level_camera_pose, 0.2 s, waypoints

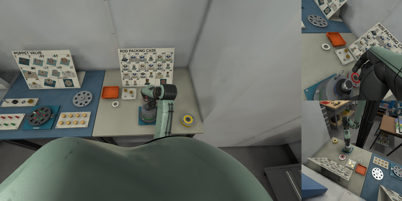R -18 688 417, -3 100 -3, -53 1 85, 42, tips 19 14 143, 19 98 144, 8 53 90, -14 48 80. Base. Head 34 58. Camera 878, 0 85 53, 100 0 0
R496672354497600497447501585042t500500500i500500500m500500500r500500500 B500500500 E500500

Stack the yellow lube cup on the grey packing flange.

R496672354497600497447501585043 E499500
